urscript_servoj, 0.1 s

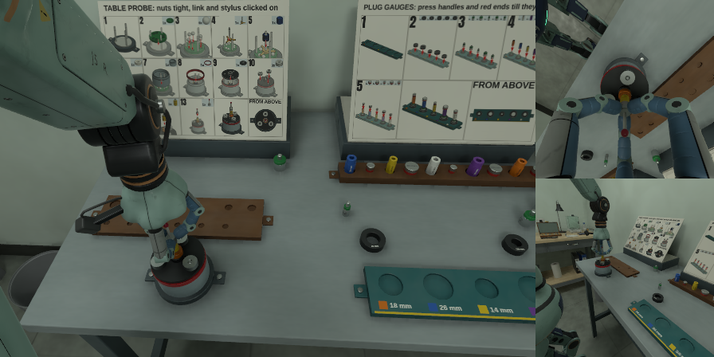R joints -10 3 129 -2 41 2, 331 56 1000, 0 0 -100, 99 17 0, 10, tips 0 -13 131, 12 6 132, -11 6 132. Torso joints 280. Base. Camera 27 -127 1467, 69 6 -72, 6 -100 -2
servoj([-0.1670, 0.0486, 2.2452, -0.0370, 0.7174, 0.0269])
rq_move(237)
set_thumb([0.000, -0.013, 0.131])
set_index([0.012, 0.006, 0.132])
set_middle([-0.011, 0.006, 0.132])
set_torso([0.280])
set_base([0.000, 0.000, 0.0000])

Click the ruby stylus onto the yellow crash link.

servoj([-0.1667, 0.0494, 2.2450, -0.0359, 0.7171, 0.0254])
rq_move(232)
set_thumb([0.000, -0.016, 0.131])
set_index([0.014, 0.007, 0.132])
set_middle([-0.013, 0.008, 0.132])
set_base([0.000, 0.000, 0.0001])
